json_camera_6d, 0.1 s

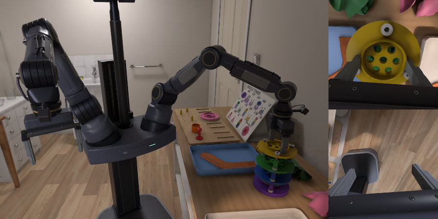R -300 123 602, 3 94 34, -87 19 -46, 110. L 460 143 873, 3 94 34, -1 34 -94, 85. Base. Camera 1410, -3 -94 -34
{"right": {"position": [-0.300, 0.123, 0.602], "rotation": [0.496, 0.284, -0.821, -0.868, 0.190, -0.458], "gripper": 0.110}, "left": {"position": [0.460, 0.143, 0.873], "rotation": [1.000, -0.024, -0.015, -0.006, 0.338, -0.941], "gripper": 0.085}, "base": [0.000, 0.000, 0.000]}

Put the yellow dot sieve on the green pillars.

{"right": {"position": [-0.300, 0.123, 0.602], "rotation": [0.496, 0.282, -0.821, -0.868, 0.190, -0.459], "gripper": 0.110}, "left": {"position": [0.460, 0.150, 0.875], "rotation": [1.000, -0.024, -0.015, -0.006, 0.338, -0.941], "gripper": 0.075}, "base": [0.000, 0.000, 0.000]}
